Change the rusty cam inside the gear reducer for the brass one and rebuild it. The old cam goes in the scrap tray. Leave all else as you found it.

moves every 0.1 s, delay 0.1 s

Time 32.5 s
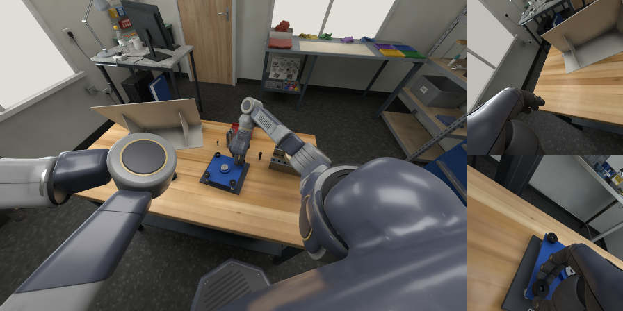C549 R508642364499600500452500412023t514526624i524564625m506564625r490543556l478541551e559598328 L386578292500600500550500414096t515512623i521394624m504394625r487393622l472396602e463553289 E470550

R501500499500551499500t500496500i500503500m500505500e527525468
R501499499500556500500t501497500i500506500m500505500r500500503l500499501
R500498499500556500500t501499500r500499504l501498505
R500499499500556500500r500498507l501499504
R499499499500556500500l501499506
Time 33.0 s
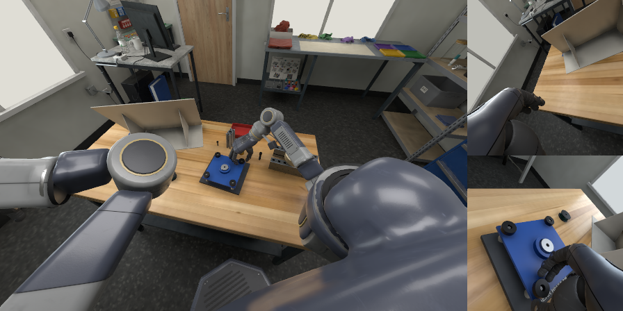C549 R508642365500600500400500491033t514522624i524570625m507570625r490542559l478540554e571611311 L386578292500600500550500414096t515512623i521394624m504394625r487393622l472396602e463553289 E470550

R499499499500556500500r500500503
R500499499501557500500r500500502l500499504
R500499499500557500500r500500502l500500502
R500499499500556500500
R500500499500556499500r500499501
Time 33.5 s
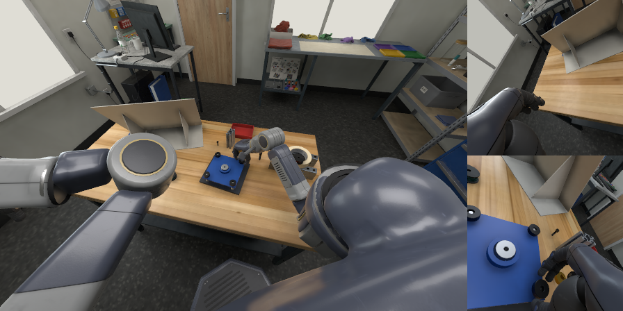C549 R509642365499600500444500583033t515522624i524571625m507570625r490541565l478539559e563627288 L386578292500600500550500414096t515512623i521394624m504394625r487393622l472396602e463553289 E470550

R500501499500556499500
R500501499500556499500
R500500499499555499500e486490537
R500499499500544498500
R500499499500533498500
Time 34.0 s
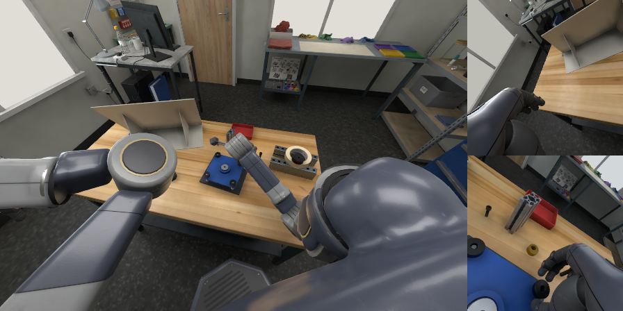C549 R509642365498600501543500590033t515522624i524571625m507570625r490540566l478539559e552628293 L386578292500600500550500414096t515512623i521394624m504394625r487393622l472396602e463553289 E470550

R500500498499527499500
R500499499499526500500e480494516
R499498500500522500500e467501501
R499498499500516500500e460506488
R500500497499513499500e462506485
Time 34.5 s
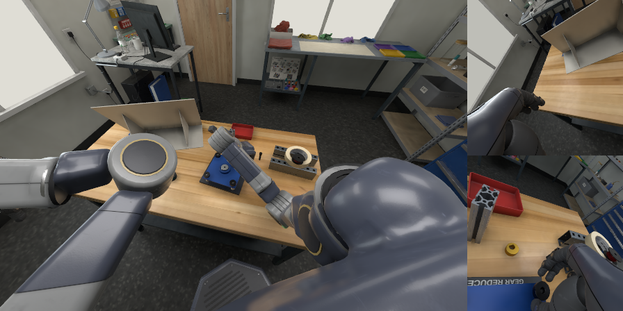C549 R509642365499600501580500561033t515522624i524571625m507570625r490540566l478539559e540626301 L386579292500600500550500414096t515512623i521394624m504394625r487393622l472396602e463553289 E470550

R501501498500512499500e466502488
R501500499500512500500e469499490
R501500499500513500500e471497493
R500499499500513500500e473495495
R500499499500512500500e475494496
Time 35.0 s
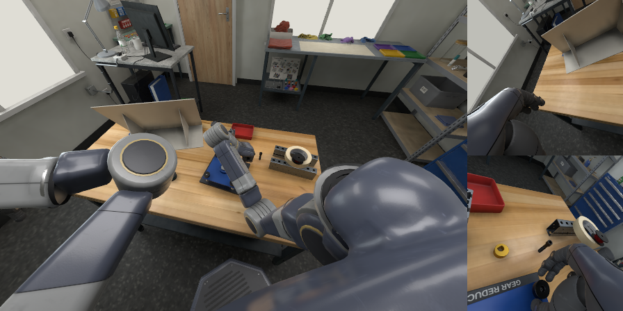C549 R509642365499600500592501540033t515522624i524571625m507570625r490540566l478539559e522626295 L386578292500600500550500414096t515512623i521394624m504394625r487393622l472396602e463553289 E470550

R500499499500512500500e477493497
R500500499500508499500
hold
R501500499500501500500
hold
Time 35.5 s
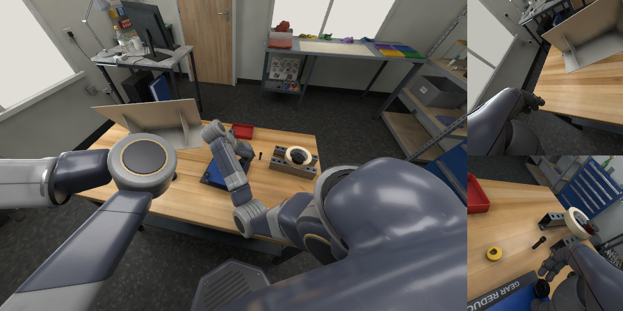C549 R509642365500600500596500526033t515522624i524571625m507570625r490540566l478539559e513624293 L386579292500600500550500414096t515512623i521394624m504394625r487393622l472396602e463553289 E470550

Rt500502500i499497500m500498500
Rt500505500i499495500m500496500
Ri500495500
Rt500504500i500495500m500496500
Rt500499500i500495500m500496500
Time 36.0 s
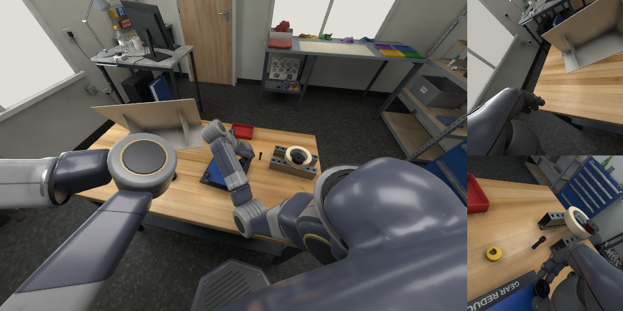C549 R509642365500600500597500526025t515526624i524566625m506567625r490540566l478539559e513624294 L386579292500600500550500414096t515512623i521394624m504394625r487393622l472396602e463553289 E470550

R501499499i500495500m500496500
Rt501503500i500499500m499500500
Rt501512498i499497499m500498499r500500498l501500498
Rt502518496i499495498m500495498r500500497
Rt501518495i499493497m500493497l501500497
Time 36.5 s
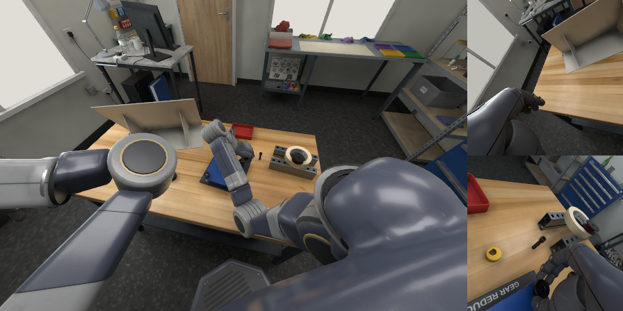C549 R509642365500600500597500526022t515527624i524563626m506565625r490540565l479539558e513624294 L386579292500600500550500414096t515512623i521394624m504394625r487393622l472396602e463553289 E470550

R501499499501499500500t501518495i499491497m499491497r500500497
R501499499501484500500r500500497l501500497
R501499500500465500500
R501499499500453500500m500493497r500501497l500500498
R500500499500448500500l500500498
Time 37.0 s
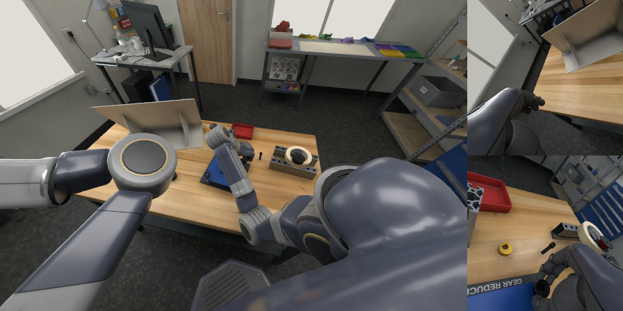C549 R509642365500600500582500558020t515528624i524562625m505563625r490540560l479539555e518627289 L386579292500600500550500414096t515512623i521394624m504394625r487393622l472396602e463553289 E470550

R500500500500446500500
R500500500500445500500r500501498l500501498
R500500499501445500500
R500500499501445501500
R500500500500445501500r500501498l500501499
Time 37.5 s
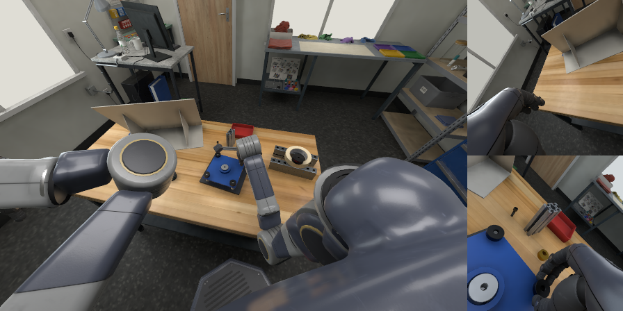C549 R509642365501600499493501600020t515528624i524562625m505564625r490541557l479540552e532633278 L386579292500600500550500414096t515512623i521394624m504394625r487393622l472396602e463553289 E470550

R500500500500446501500
R500500500501446501500
R500500500501445501500
R500499500500445501500
R500499500500445500500
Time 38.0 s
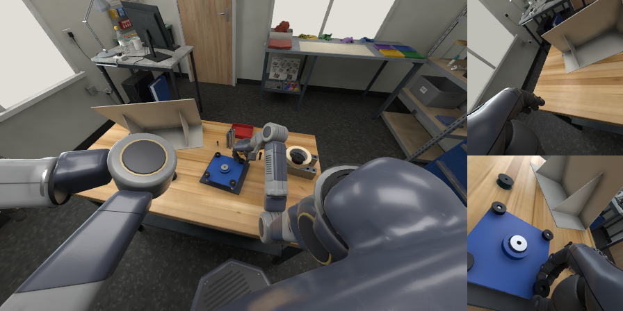C549 R509642365500600500411500546020t516528625i524562625m505563624r490542556l478541551e532630289 L386579292500600500550500414096t515512623i521394624m504394625r487393622l472396602e463553289 E470550

R500499500500454500500t499518494m501494498r499501500l500501500
R499499500499465501500
R499499500500471501500e512488524
R498499500500472500500e529488523
R499499500500470500500e539483526
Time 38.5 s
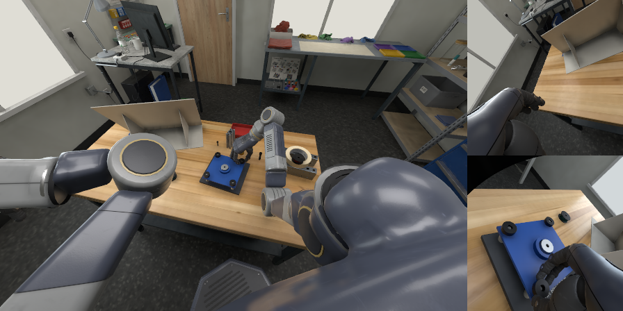C549 R508642365500600501403500474021t516527624i524562625m507563625r489543556l478542551e535623306 L386578292500600500550500414096t515512623i521394624m504394625r487393622l472396602e463553289 E470550

R499499499500468500500e539476528
R499499499499467500500e533471530
R499499499499462500500e527463534
R499499499500457500500e520455537
R500500499500462500500e511457532
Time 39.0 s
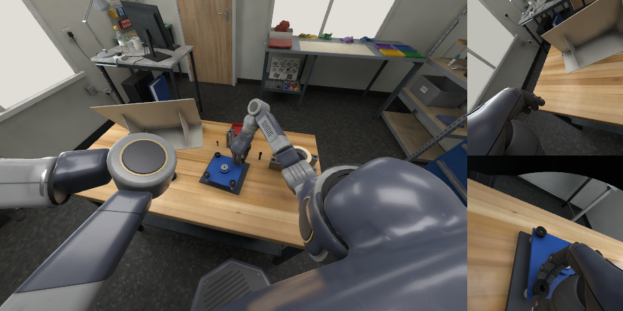C549 R508642364500600501440501420020t516527624i524562625m507563625r489543556l478542551e553610321 L386578292500600500550500414096t515512623i521394624m504394625r487393622l472396602e463553289 E470550

R500500499499479500500
hold
hold
R500499499500501500500t498515496i498493498e502496502
R499499499500504500500t499506498i499497499m500498499e505495501
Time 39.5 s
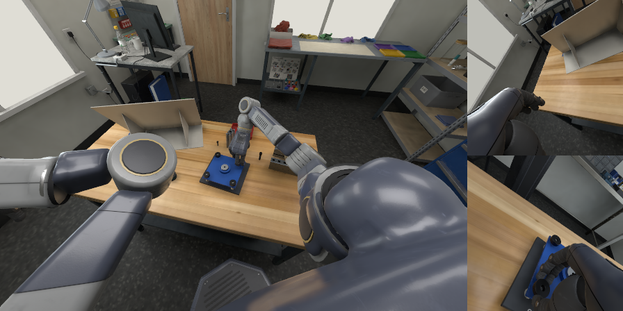C549 R509642364500600500464500407020t515528624i524562625m507564625r489543556l478542551e556599329 L386578292500600500550500414096t515512623i521394624m504394625r487393622l472396602e463553289 E470550

R499500499500513500500t500499500i500501500m500501500e511497498
R499500499500524500500t501498500i500502500m500502500e520501493
R499500499500538500500t501497500i500503500m500503500
R500499499500550500500t501497500i500504500m500504500
R500499499500555500500t500497500e523530460
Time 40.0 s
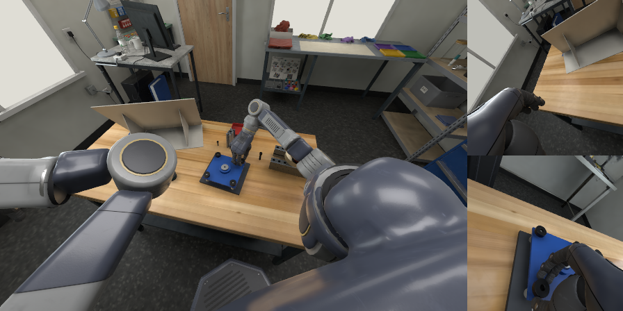C549 R508642364500600500426500433027t515524624i524566625m507567625r489543556l478542551e565600324 L386578291500600500550500414096t515512623i521394624m504394625r487393622l472396602e463553289 E470550

R500499499500556500500t500499500i500504500m500502500r500499502l500499501
R500499499500557500500m500502500r501497503l501498503e503535453
R499499499500557500500r500498506l501498506
R499499499500556500500r500500504l500500504
R499499499500556500500r500500503l500500502
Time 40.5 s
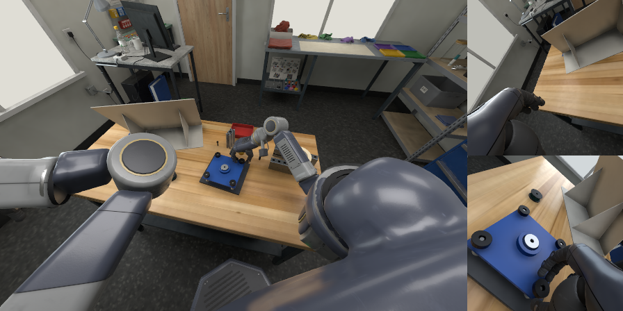C549 R508642365500600500406500533033t515523624i524570625m507570625r490540561l478540555e570619300 L386578292500600500550500414096t515512623i521394624m504394625r487393622l472396602e463553289 E470550

R500499499500556499500r500500502l500500502
R500499499500556499500r500500502
R500500499500556499500r500500502
R500500498500556499500r500500502l501500501e482503507
R500500498500557499500r500500502l501500501
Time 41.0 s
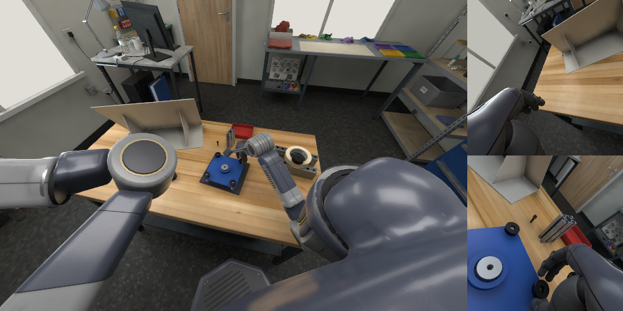C549 R509642365499600499483500599033t515523624i524570625m507570625r490541564l478540558e557629286 L386578292500600500550500414096t515512623i521394624m504394625r487393622l472396602e463553289 E470550

R501500499500555498500
R500500499500543498500l500499501
R499500499500531499500
R500500499499526499500e489490523
R500499499499525499500e484492519
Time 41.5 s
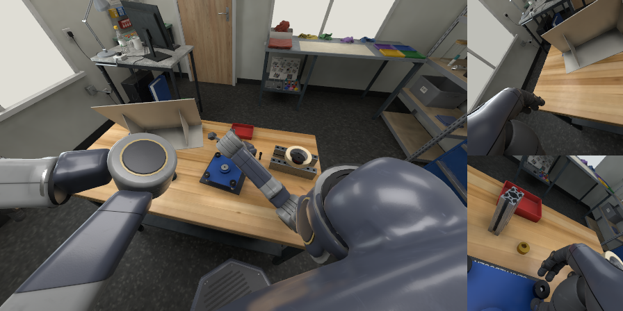C549 R509642365499600501561500580033t515523624i524570625m507570625r490541566l478539559e548627298 L386578292500600500550500414096t515512623i521394624m504394625r487393622l472396602e463553289 E470550

R499497500500522500500e470500504
R499498499500517500500e460507489
R500500497500514499500e461506484
R501501498500512499500e466503487
R501500499500512500500e469499490
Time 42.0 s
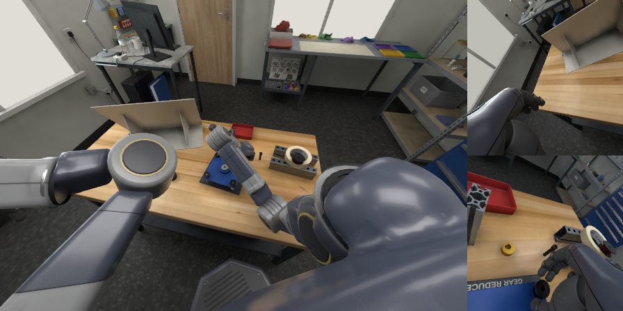C549 R509642365500600500584500554033t516523624i524570625m507570625r490541566l478539560e533627298 L386579292500600500550500414096t515512623i521394624m504394625r487393622l472396602e463553289 E470550

R501500499500513500500e470497493
R501500499500513500500e472495495
R500500499500512500500e474494496
R500499499500512500500e476493497
R500499499500509500500
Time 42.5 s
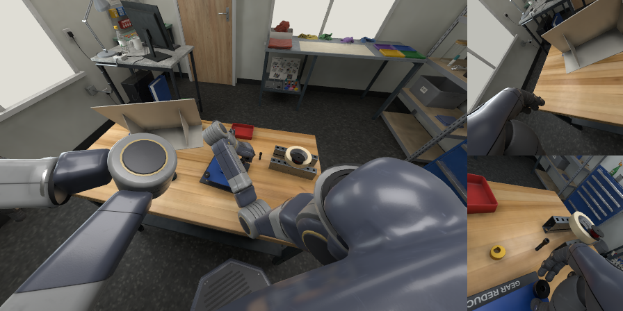C549 R509642365499600500595501532033t516523624i524570625m507570625r490541566l478539560e517625294 L386579292500600500550500414096t515512623i521394624m504394625r487393622l472396602e463553289 E470550

R500499499500504500500
hold
hold
hold
Rt499504500i499495500m500496500
hold
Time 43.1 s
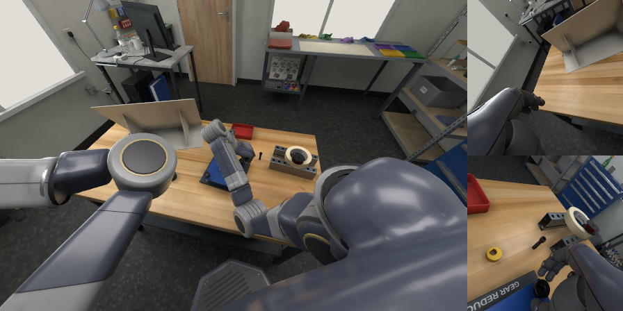C549 R509642365499600500596501527032t515523624i524570625m507570625r490541566l478539560e514624294 L386578292500600500550500414096t515512623i521394624m504394625r487393622l472396602e463553289 E470550

Rt500504500i500495500m500496500
Rt500504500i500495500m500496500
Rt500499500i500495500m500496500
Rt500499500i500499500m499500500
Rt501507498i499498499m499498499r500500499l501500499
Rt501515496i499495498m499496498r500500497l501500497
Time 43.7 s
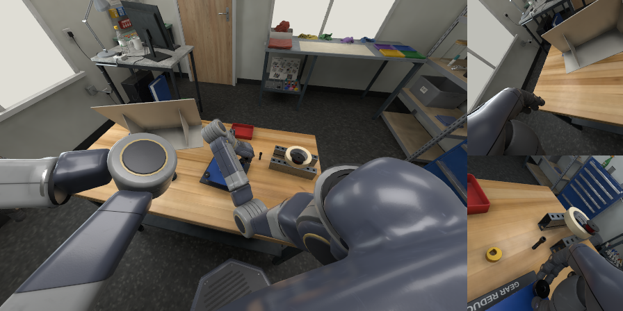C549 R509642365499600500596501527024t515525624i524564626m506565625r490541566l478539559e514624294 L386578292500600500550500414096t515512623i521394624m504394625r487393622l472396602e463553289 E470550

Rt501513497
Rm500495499r500500497l501500497
R501499499500488500500r500500497l501501497
R501499499500469500500
R501500499501455500500r500500497l500500498
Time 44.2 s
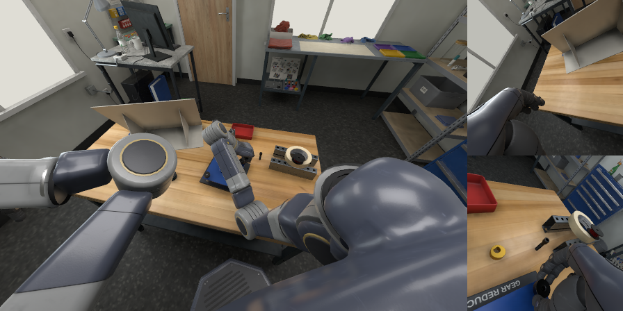C549 R509642365500600499592501540021t515528624i524563625m506564625r490541561l479540555e515625292 L386579292500600500550500414096t515512623i521394624m504394625r487393622l472396602e463553289 E470550

R500500499501448500500t500512497m500496498l500500498
R500500500500446500500t500514497i499494499m500495498r500501497l500500498
R500500500500446500500t500515496i499493498m500494497l500501498
R500500500501446500500t500516496r500501498
R500500500501445501500r500501498l500501499
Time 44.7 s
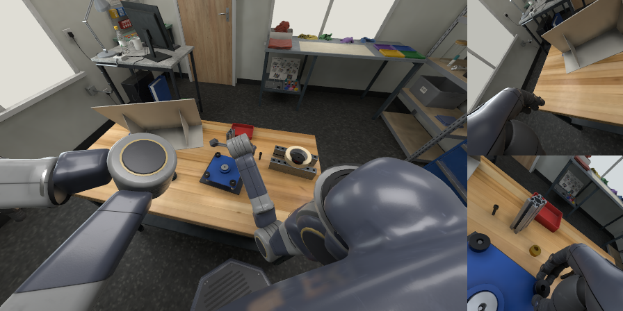C549 R509642365500600499518501598020t516528624i524563625m506564624r490541557l479540552e530632280 L386578292500600500550500414096t515512623i521394624m504394625r487393622l472396602e463553289 E470550

R500500500500445501500l500501499
R500500500500446500500
R500500500501446501500
R500500500500445501500
R500500500500445501500e495487542
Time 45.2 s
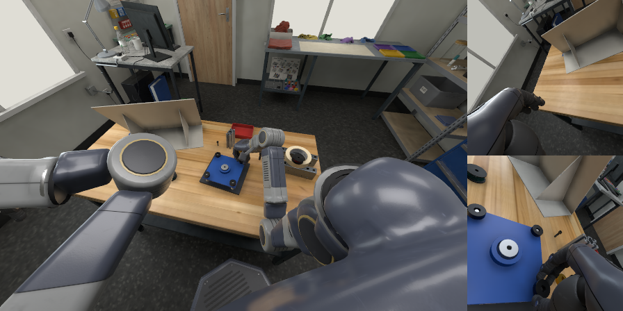C549 R509642365501600500425500566020t516528624i524562625m506563624r490542556l478541551e532632284 L386579292500600500550500414096t515512623i521394624m504394625r487393622l472396602e463553289 E470550

R500500500500445501500t499516495m500495498r499501500
R500499500500452501500
R500499500500463501500
R499499500500471500500e512488524
R498499500500473500500e528488522
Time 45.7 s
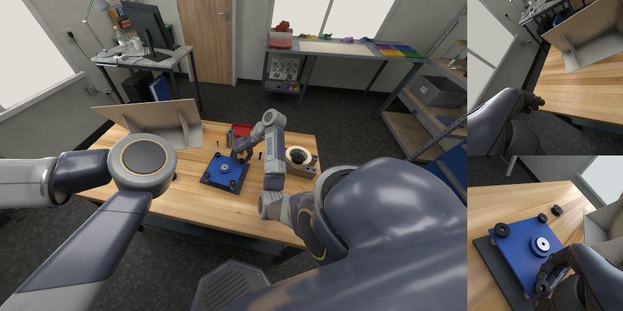C549 R509642365500600501401500486020t516528624i524563625m506564624r490543556l478541551e532624303 L386579292500600500550500414096t515512623i521394624m504394625r487393622l472396602e463553289 E470550

R499499500500471500500e538485524
R499499500500469500500e539479528
R499499500499467500500t497516495e534473530
R499499499499464500500e528466532
R499500499500459500500e523457535
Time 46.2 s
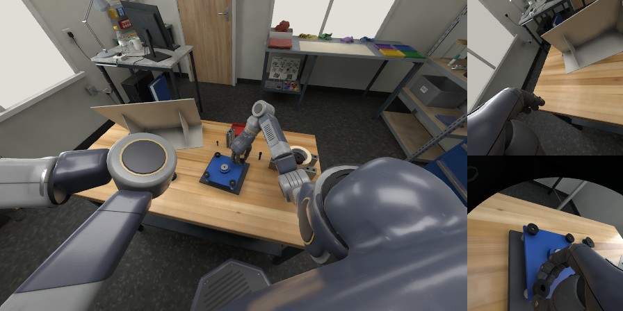C549 R508642364500600500425500434020t516528624i524563625m506564624r490543556l478541551e549615316 L386578292500600500550500414096t515512623i521394624m504394625r487393622l472396602e463553289 E470550

R499499499500458500500e514453535
R500497499499474500500e506466523
R499495499499491500500
R499495499
R499496499
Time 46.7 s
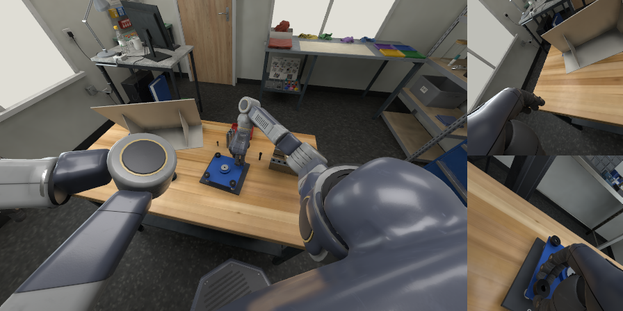C549 R509641364500600500464500407020t514528624i524563625m506564624r490543556l478541551e557598329 L386579291500600500550500414096t515512623i521394624m504394625r487393622l472396602e463553289 E470550

hold
Rt501515496
R499497499
R499492499e503493504
R500486500500503500500e508488505
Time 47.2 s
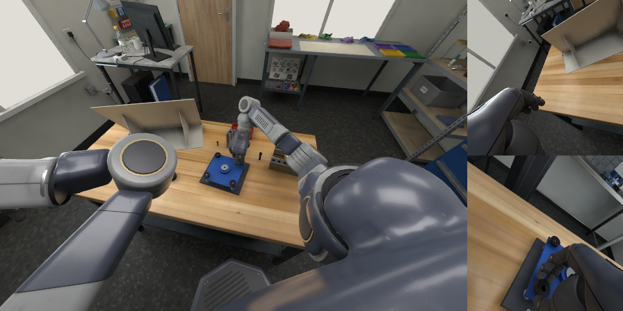C549 R509641364500600500464500407020t514528624i524563625m506565625r490543556l478541551e557598329 L386579291500600500550500414096t515512623i521394624m504394625r487393622l472396602e463553289 E470550

R503483505500519500500e520486501
R509483512500536500500e531489494
R515488520500544500500e529498489
R520493527500545500500e523505486
R523497533500545500500t503515496i498493498m500492498e518506486
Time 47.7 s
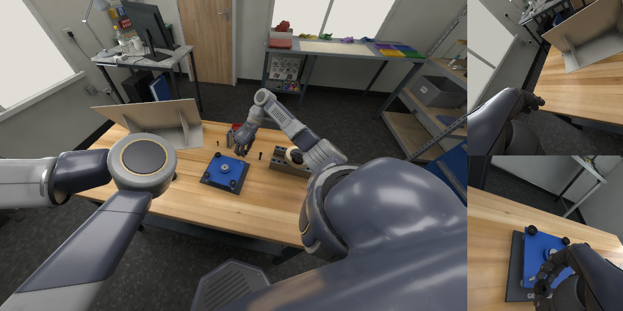C549 R513633371500600500422500438020t513529624i524563625m506565625r490543556l478541551e568593327 L386578291500600500550500414096t515512623i521394624m504394625r487393622l472396602e463553289 E470550

R524499538500545500500
R525503539501545500500
R525507538501545500500
R523514535501544500500
R520522529501544500500
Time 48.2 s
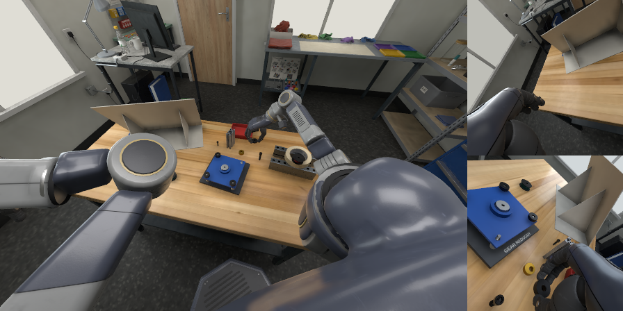C549 R527636392500600499402500518020t514529624i523563625m506565625r490543556l478541551e576597320 L386579291500600500550500414096t515512623i521394624m504394625r487393622l472396602e463553289 E470550

R513528518501545499500
R506530509501542499500
R501526503501526500500
R500522500e497509493
R500517498e499503498
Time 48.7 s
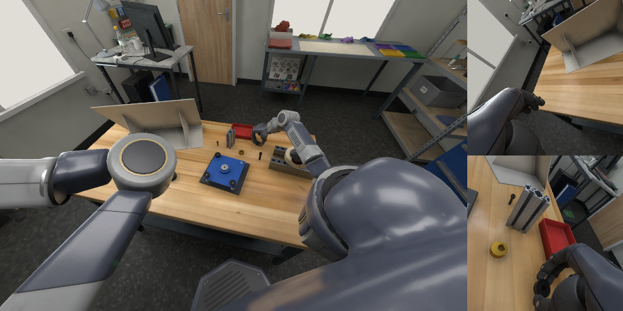C549 R532650400499600500433500574020t514529624i523563625m506565625r490543556l478541551e575609310 L386579292500600500550500414096t515512623i521394624m504394625r487393622l472396602e463553289 E470550

R500511498
R499505499
R499501498
hold
R499501499500500499500
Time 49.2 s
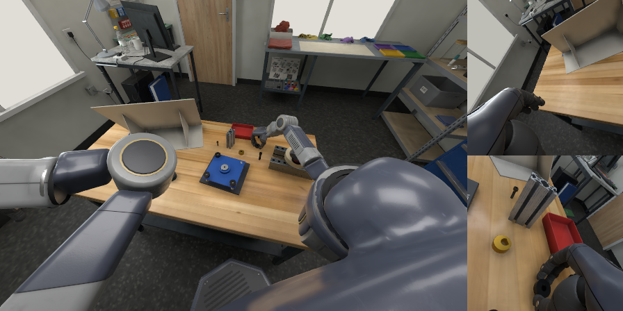C549 R532654400499600500433499574020t515529624i523563625m506565625r490543556l478541551e575610309 L386578292500600500550500414096t515512623i521394624m504394625r487393622l472396602e463553289 E470550

hold
R500501498
Rt501511497i499494498m500495498
Rt500504499i500498499m500498499
R500500498t500499500i500501500m500501500
Rt500498500i500502500m500502500
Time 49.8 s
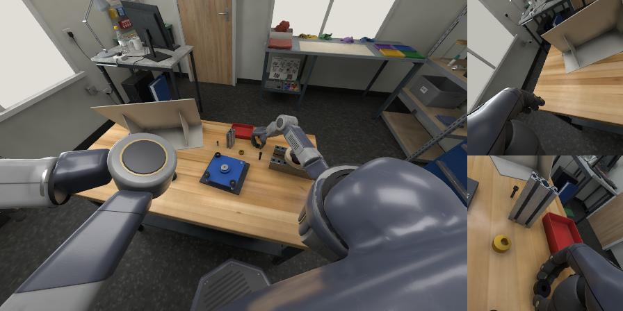C549 R532654400500600500433500574021t514528624i524563625m505565625r490543556l478541551e575610309 L386578292500600500550500414096t515512623i521394624m504394625r487393622l472396602e463553289 E470550

R500498498t500497500i500503500m500503500
R499492498t500496500i500504500m500504500
R499483499t500491500i500511500m500510500r500499502l500500503
R500475499r500498506l500499503
R499468498500502500500m501506500r500499504l501498506
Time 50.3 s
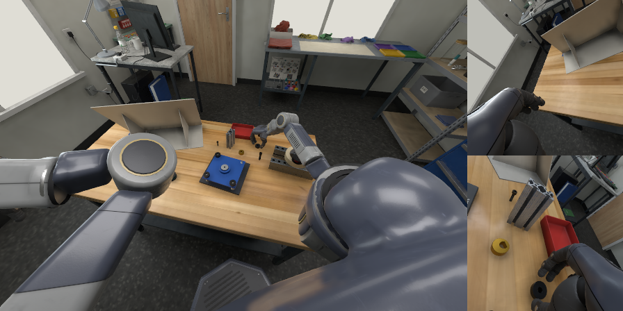C549 R532650400500600500433500574037t514521624i524572625m506573625r490542557l478541552e575609310 L386578292500600500550500414096t515512623i521394624m504394625r487393622l472396602e463553289 E470550

R495461495500513500500t501498500l500499504
R490456490500524500500r500500502l500500503
R480459481500529500500l500500502e500498503
R470464473500530500500r500500502
R462473467500530500500r500500502l501500501
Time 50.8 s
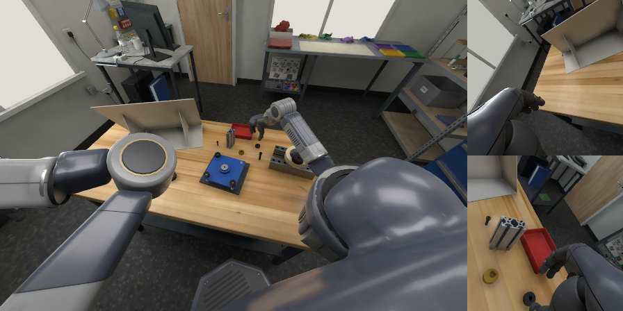C549 R525629394500600500463500593045t515517624i524576625m506577625r490541562l478540558e577607310 L386578292500600500550500414096t515512623i521394624m504394625r487393622l472396602e463553289 E470550

R458482463500530500500r500500502l501500501
R456489461499531500500r500500502e468501520
R456494461499531500500e461498523
R456498461499530499500r500499501l500499501e453498523
R456500462499528500500e455487527
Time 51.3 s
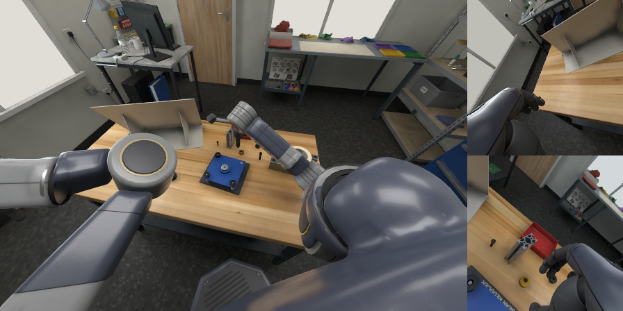C549 R503621375499600501520500598045t515517624i524576625m506577625r490541565l479540559e563608318 L386578292500600500550500414096t515512623i521394624m504394625r487393622l472396602e463553289 E470550

R465500470499521500500r500499501e480456539
R479502480499514499500e496442539
R488503486499512499500e493449529
R487503486499511500500e486459521
R486502486499510500500e481465516
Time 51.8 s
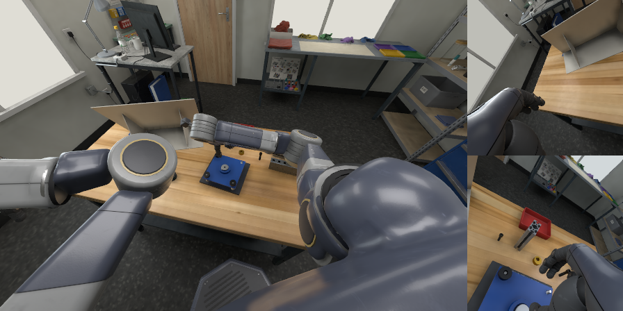C549 R489623362499600501551499586045t515517624i524576625m506577625r490540566l478539560e552589335 L386579292500600500550500414096t515512623i521394624m504394625r487393622l472396602e463553289 E470550

R482503483499513500500e473465514
R473508475499520500500e456462512
R467514471500527500500e442470505
R471519474500530500500e447485498
R479523480500530500500e458495494
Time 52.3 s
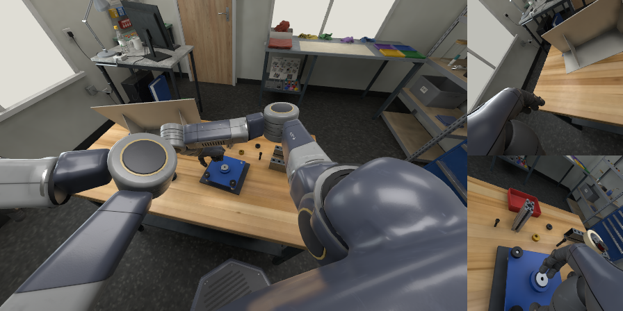C549 R475628351500600501579500561045t515517624i524576625m506577625r490540566l478539560e533570342 L386578292500600500550500414096t515512623i521394624m504394625r487393622l472396602e463553289 E470550

R489524488500528500500e471498494
R496519495500523500500e481499495
R499509499499513501500e491501497
R500502499e497501499
hold
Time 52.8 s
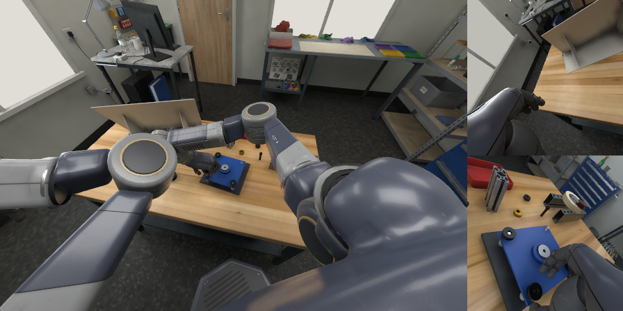C549 R471638346500600500597500526045t515517624i524576625m506577625r490540566l478539560e518569339 L386579291500600500550500414096t515512623i521394624m504394625r487393622l472396602e463554289 E470550

hold
R501499499
Rt500501500i500499500m500499500
R500502499t500504500i500496500m500495500
R500505499e495499499
R500509500t500504500i500496500m500495500e493496499
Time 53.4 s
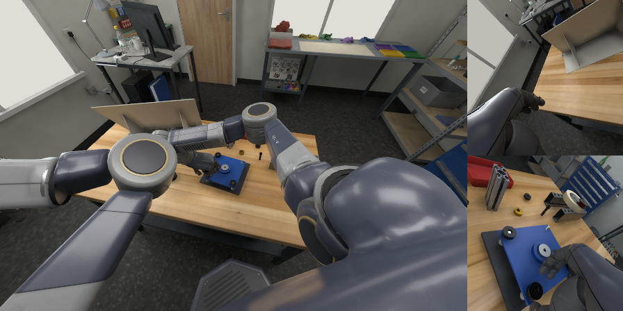C549 R471638346500600500596500527040t515519624i524574625m506574625r490540566l478539560e518569339 L386579291500600500550500414096t515512623i521394624m504394625r487393622l472396602e463553289 E470550

R500512500501500500500t500503500i500496500m500495500e495496499
R500509499t500503500i500496500m500495500e497500499
Rt500503500i500496500m500495500
Rt500503500i500496500m500495500
Rt500503500i500496500m500495500
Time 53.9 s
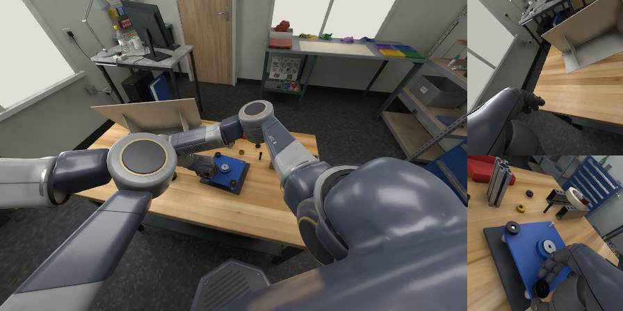C549 R471642347500600500596500526028t515524624i524568625m506566625r490540566l478539560e517568339 L386578291500600500550500414096t515512623i521394624m504394625r487393622l472396602e463553289 E470550

Rt500503500i500496500m500495500
Rt500503500i500496500m499500500
Rt500499500i500496500
Rt499500500i499500500m500499499
Rt500507499i499498499m500495499r500501499l501501499
Rt500510498i499497498m500494498r500500497l501500497
Ri500496499l501500497
Rt501510498i500495499m500494498r500500497l501500497
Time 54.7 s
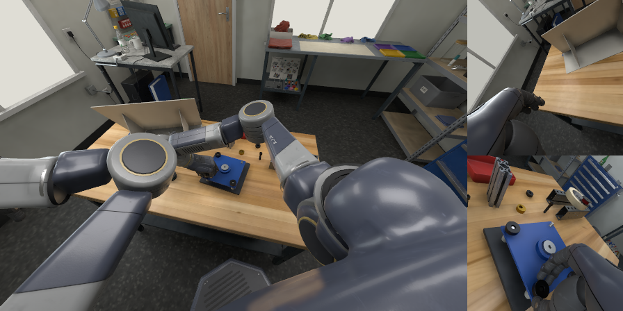C549 R471642347500600500596500527022t515526624i523563625m506563625r490540565l479539559e517568339 L386578291500600500550500414096t515512623i521394624m504394625r487393622l472396602e463553289 E470550

Rt501511498m500493498r500500497l501501497
Rt501511497
Rt501512497i499494498m500492497r500500497l500500498
Rt501513497l500500498
R500500499500489500500r500501497l500500498
